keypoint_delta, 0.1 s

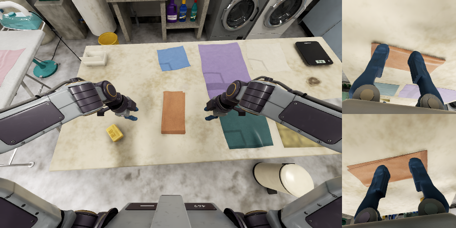R 165 469 185, -24 97 1, 0 1 -100, 28. L -162 469 184, 24 97 1, 0 -1 100, 28. Base. Head 0 69. Camera 1422, 0 93 36, 100 0 0

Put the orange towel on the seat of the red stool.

R485507511500500505500500496 L519507511500500505500500496 B500500500
